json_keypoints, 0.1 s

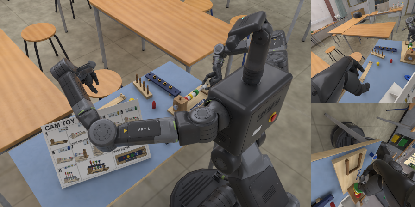R 374 -256 809, 17 92 -36, -86 -3 -50, 6, tips 15 32 124, 15 63 126, 7 45 62, -10 43 56, -22 42 51. L 537 329 1051, -22 -26 -94, -77 64 0, 23, tips 15 -21 124, 15 -73 125, 6 -43 74, -10 -40 66, -22 -39 60. Base. Camera -320 740 1878, 52 -46 -72, -67 -74 0
{"right": {"points": [353.8, -366.5, 851.7, 385.9, -255.8, 815.8, 363.1, -256.6, 802.5], "thumb": [15.3, 32.4, 123.9], "index": [15.2, 62.9, 125.7], "middle": [6.6, 44.8, 62.2], "ring": [-9.9, 43.1, 56.1], "little": [-21.9, 41.7, 50.6]}, "left": {"points": [563.4, 360.0, 1163.6, 520.6, 342.5, 1050.8, 553.5, 315.0, 1050.7], "thumb": [14.6, -20.6, 124.0], "index": [14.8, -73.4, 125.3], "middle": [6.5, -43.5, 73.7], "ring": [-9.8, -39.8, 66.1], "little": [-21.6, -39.0, 59.9]}, "base": [0.0, 0.0, 0.000]}

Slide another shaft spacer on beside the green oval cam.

{"right": {"points": [353.5, -333.0, 853.0, 383.4, -222.7, 815.2, 366.2, -223.3, 804.9], "thumb": [16.5, 42.6, 121.0], "index": [16.6, 52.9, 123.1], "middle": [6.6, 44.9, 62.2], "ring": [-10.0, 43.4, 56.0], "little": [-21.5, 41.7, 50.5]}, "left": {"points": [563.2, 360.2, 1163.6, 520.4, 342.6, 1050.8, 553.3, 315.1, 1050.8], "index": [14.8, -73.3, 125.3], "middle": [6.4, -43.8, 73.2], "little": [-21.3, -39.0, 59.5]}, "base": [-0.1, 0.1, 0.000]}
